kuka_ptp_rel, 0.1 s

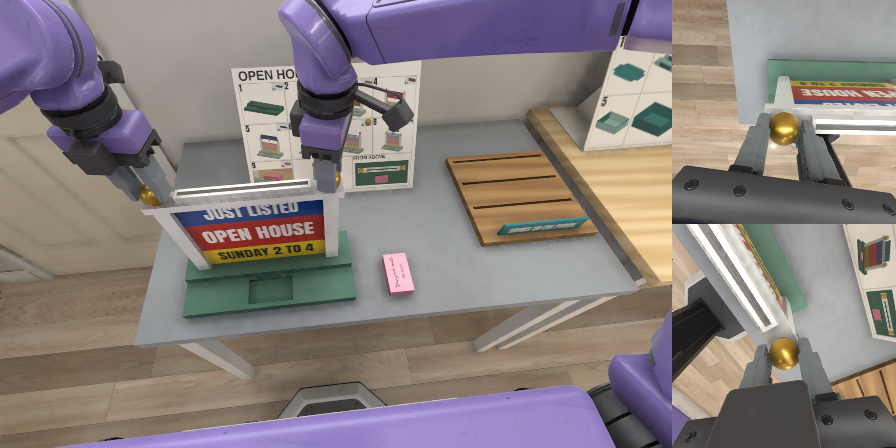R joints 150 9 46 97 127 83 135, 445 -31 1037, 0 0 -100, 95 -30 0, 32. L joints 119 60 82 111 -26 -125 -92, 443 239 1038, 0 0 -100, -15 -99 0, 32. Torso joints 680. Base. Head -6 56. Camera 121 -7 1384, 56 -6 -83, -10 -99 0

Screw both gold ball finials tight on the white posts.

R: PTP_REL {A1 0.80, A2 -0.67, A3 -0.97, A4 0.13, A5 1.58, A6 -0.65, A7 6.92}
R: GRIP(0.0)
L: PTP_REL {A1 -1.37, A2 -0.01, A3 1.57, A4 -0.01, A5 0.19, A6 -0.98, A7 -6.76}
L: GRIP(0.1)
